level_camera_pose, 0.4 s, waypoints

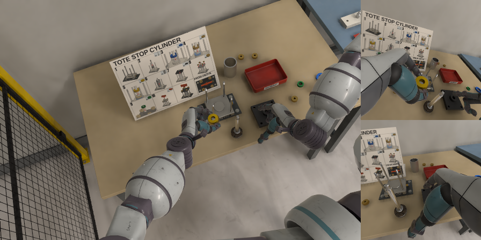R 170 1246 596, -56 82 6, 11 0 99, 85, tips 21 -13 152, 22 130 153, 8 54 96. L -22 1144 576, 66 67 34, 47 -2 -88, 22, tips 21 -28 153, 23 -85 155, 9 -56 79. Base. Camera 1350, -11 89 45, 99 12 0
R542812399444582506511500599085t500500500i500500500m500500500 L494786394566567534547498412022t500500500i500500500m500500500 B500500500

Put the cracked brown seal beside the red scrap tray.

R538811399444582506511500599078t500507502i500492502m500500498 L494786394566567534547498412007t502477494i503522494m500501501
